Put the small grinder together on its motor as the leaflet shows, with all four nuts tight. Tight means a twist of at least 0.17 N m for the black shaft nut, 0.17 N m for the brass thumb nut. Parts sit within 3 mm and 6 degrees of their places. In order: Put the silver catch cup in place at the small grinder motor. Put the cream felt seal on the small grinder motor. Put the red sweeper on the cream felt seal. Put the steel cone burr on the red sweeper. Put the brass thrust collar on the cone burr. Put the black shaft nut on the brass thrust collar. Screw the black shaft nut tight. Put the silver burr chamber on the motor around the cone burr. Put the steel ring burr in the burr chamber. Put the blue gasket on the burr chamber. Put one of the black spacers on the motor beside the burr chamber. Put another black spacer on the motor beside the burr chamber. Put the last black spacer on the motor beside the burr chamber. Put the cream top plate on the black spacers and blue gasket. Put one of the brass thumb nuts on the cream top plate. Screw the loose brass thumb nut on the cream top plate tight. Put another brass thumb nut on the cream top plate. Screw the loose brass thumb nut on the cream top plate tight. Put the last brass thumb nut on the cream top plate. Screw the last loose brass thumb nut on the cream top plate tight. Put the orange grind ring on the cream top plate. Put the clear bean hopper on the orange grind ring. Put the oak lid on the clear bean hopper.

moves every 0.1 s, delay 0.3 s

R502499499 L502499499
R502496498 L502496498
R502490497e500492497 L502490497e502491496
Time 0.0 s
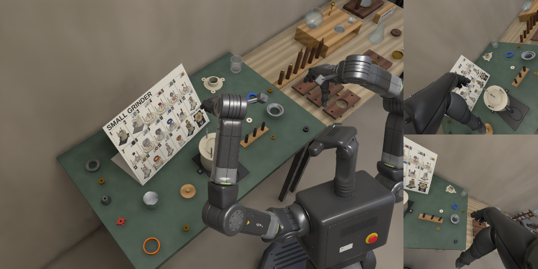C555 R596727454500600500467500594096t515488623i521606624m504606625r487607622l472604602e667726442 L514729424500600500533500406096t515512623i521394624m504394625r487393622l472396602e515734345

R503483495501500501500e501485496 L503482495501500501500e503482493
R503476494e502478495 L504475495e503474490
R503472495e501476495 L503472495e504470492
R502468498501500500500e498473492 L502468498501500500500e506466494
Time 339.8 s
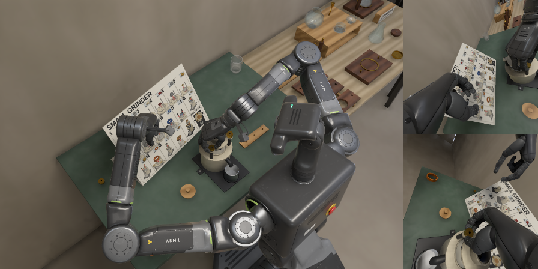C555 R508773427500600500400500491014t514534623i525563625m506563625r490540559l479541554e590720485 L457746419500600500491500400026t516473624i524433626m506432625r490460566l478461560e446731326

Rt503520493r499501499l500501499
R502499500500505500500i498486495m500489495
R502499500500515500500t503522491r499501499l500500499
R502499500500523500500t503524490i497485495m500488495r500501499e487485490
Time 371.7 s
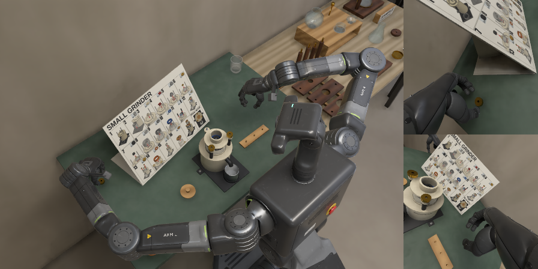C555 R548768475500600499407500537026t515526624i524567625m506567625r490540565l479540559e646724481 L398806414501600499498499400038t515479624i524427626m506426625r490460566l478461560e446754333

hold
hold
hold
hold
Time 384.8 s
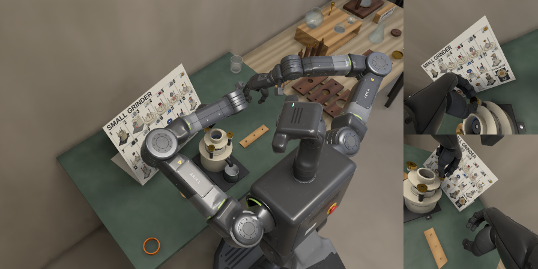C555 R551768479500600500406500533026t515526624i524567625m506567625r490540566l478539560e652727479 L503769450500600500590500457012t515467624i524440625m506439625r490460566l478461560e468711385

L500503499500557500500t498494499i499502500m500503499r500500497l501500498
L499503500500553500500l501500497
L499503499500551500500t498495499r500500497
L499503500500550499500i500502499l500499498
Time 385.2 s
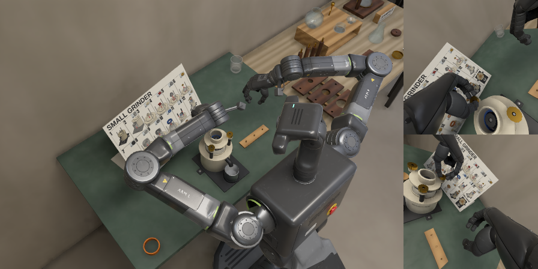C555 R551768479500600500406500533026t515526624i524567625m506567625r490540566l478539560e652727479 L504770450500600500528500404011t518466624i524440625m506439625r490460566l478461560e455718369

L499503500500551499500t498494498m500504499r500499498l500499498e497538509
L499503500501551499500t498493498i500502499r500500497l500500498e502550520
L499503500500554499500t497495499m500503499r500500497l500500498e509546530
L499503500500560499500i500499500m500502499r500500497l500499498
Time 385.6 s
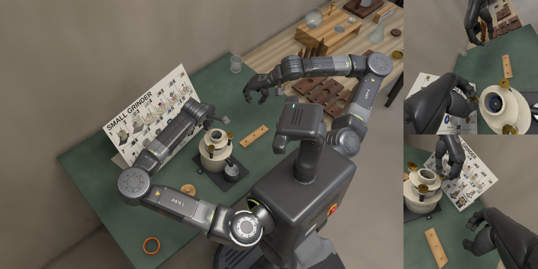C555 R551768479500600500406500534026t515526624i524567625m506567625r490540566l478539560e652727479 L504770450499600499469499405010t518465624i523441625m506439625r490460563l479461557e450727363

L500501500500543499500t497496499l500499498
L500498501501499499500t497498499m500502499r499499499
L500496500500460500500t496499499m500500499r499499500l501500500
L500496499501445500500t496501500i501498501m500498501r500501504l500501503e485478466
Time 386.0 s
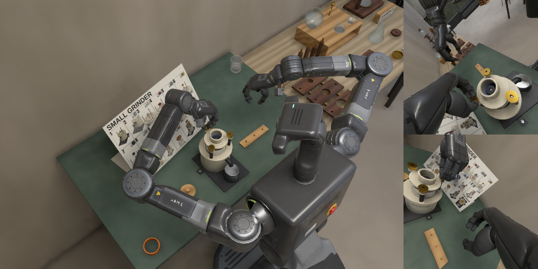C555 R551768479500600500406500533026t515526624i524567625m506567625r490540566l478539560e652727479 L504770449499600499415499447009t519465624i523442624m506440625r490460560l479460554e453742374

L500496498501445499500t497502501r500501504e490471472
L500497499501447499500t499502501l500501503
L500498499501448499500r500500502
L500499499501448500500r500500502l500500502e506471503
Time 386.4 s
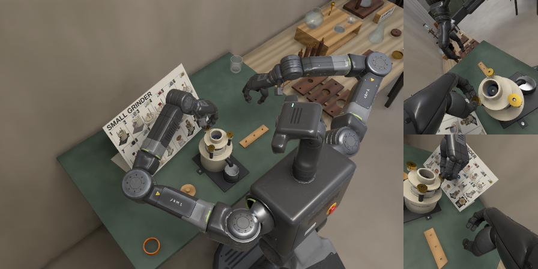C555 R551768479500600500406500533026t515526624i524567625m506567625r490540566l478539560e652727479 L503769450499600499426499433009t515465624i523441625m506440624r490459559l479460554e451740369

L500499499500446500500r500500502
L500498499500445500500r500500502l500500502e517471525
L499499499500441500500r500500502
L499499499500436500500l501500501e531475543
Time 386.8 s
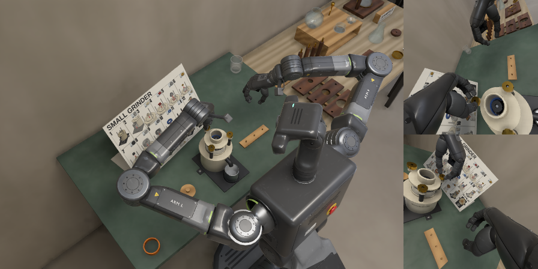C555 R551768479500600500406500534026t515526624i524567625m506567625r490540566l478539560e652727479 L503769450500600500487499401013t514467625i524440625m506439625r490460563l478461557e451729365

L499499499500433500500l501500501e538475547
L500499498500439501500e544465540
L500501498500478501500e522470511
L500506498500525501500
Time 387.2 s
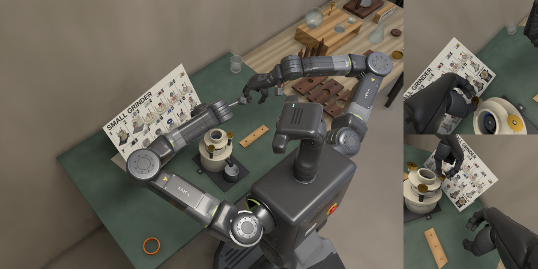C555 R551768479500600500406500533026t515526624i524567625m506567625r490540566l478539560e652727479 L503769450501600500560499420013t514467625i524440625m506439625r490460566l478461559e459719376

L499506497499556500500
L499504497499564500500
L500504498499562500500t499500500m500501500
L500504499500559500500
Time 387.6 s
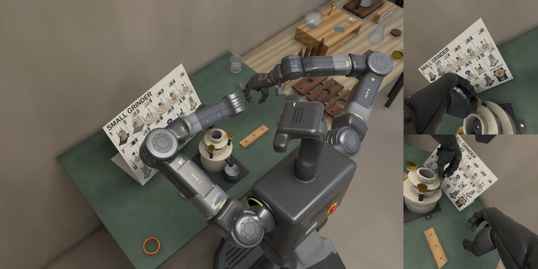C555 R552768479499600500406500534026t515526624i524567625m506567625r490540566l478539560e652727479 L503770451500600500583500444013t515467625i524440625m506439625r490460566l479461560e466710382

L500504500500554500500
L499504500500552499500t497501500
L499504499500551499500
L499504500501550499500t497500500e495538505
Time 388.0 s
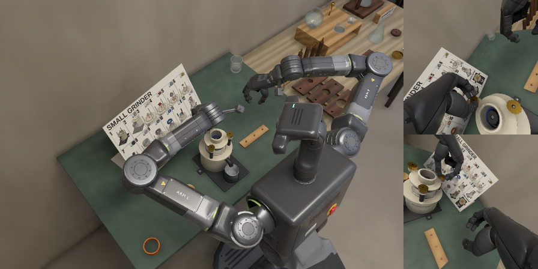C555 R551768479500600500406500533026t515526624i524567625m506567625r490540566l478539560e652727479 L504770450500600499516499401012t517466624i524440625m506439626r490460566l479461560e454719367

L499503500501552499500m500501499e500553518
L499504500500555499500t497500500e508558531
L499504499499560499500t496499500m500499500e517543541
L500503499500550499500e517521535
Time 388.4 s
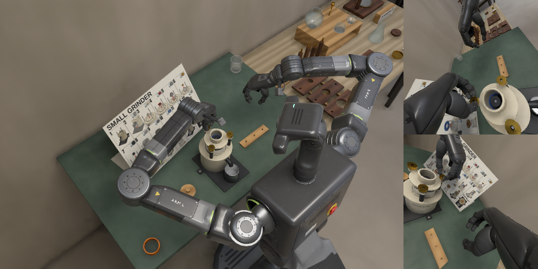C555 R551768479500600500406500534026t515526624i524567625m506567625r490540566l478539560e652727479 L504770450499600499458499409012t516467624i524440625m506440625r490460566l479461560e450729364

L500499500500508499500
L500496500500466499500
L499496499501445499500
L499497498501443499500
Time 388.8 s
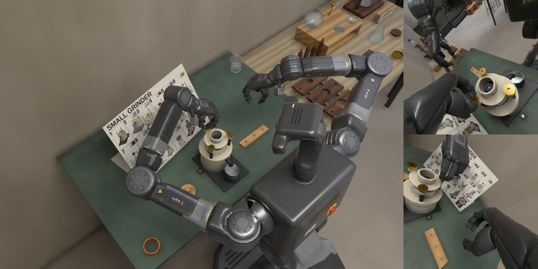C555 R551768479500600500406500533026t515526624i524567625m506567625r490540566l478539560e652727479 L504770450499600500405499467012t516467624i524440625m506440625r490460566l479461560e455745377

L500498499501445499500t501500500e493478481
L501498500501447499500t502500500
L500498500501446500500e504469502
L500498499500445500500t502500500
